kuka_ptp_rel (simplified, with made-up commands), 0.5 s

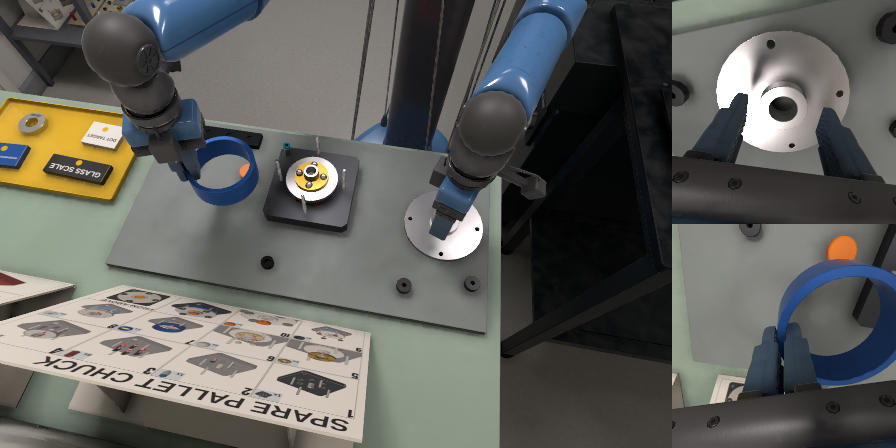R joints 9 23 83 0 -105 -36, 566 -295 129, 1 -1 -100, -45 89 -1, 9. L joints -14 10 88 0 -98 -91, 486 117 56, 0 0 -100, 97 -26 0, 65. Torso joints 811. Base. Camera 853 40 659, -44 -14 -89, -29 96 -1

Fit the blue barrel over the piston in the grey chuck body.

R: PTP_REL {A1 -9.83, A2 -5.66, A3 11.92, A4 0.04, A5 -6.47, A6 4.65}
R: GRIP(0.2)
L: PTP_REL {A1 -0.03, A2 0.06, A3 -0.09, A4 -0.01, A5 0.01, A6 0.03}
